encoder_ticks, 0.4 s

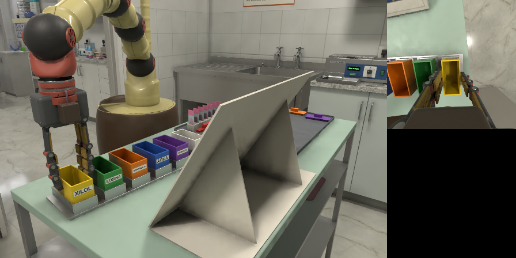R joints 74 46 14 50 0 70 -47, 245 -749 936, 0 1 -100, -45 -89 -1, 45. Torso joints 156. Base. Camera 654 -1190 1226, -28 90 -32, 95 30 0
2891,2566,2212,2615,2049,2850,1508,45,156,0,0,2048

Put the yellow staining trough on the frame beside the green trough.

2891,2566,2213,2616,2048,2850,1508,56,156,0,0,2048
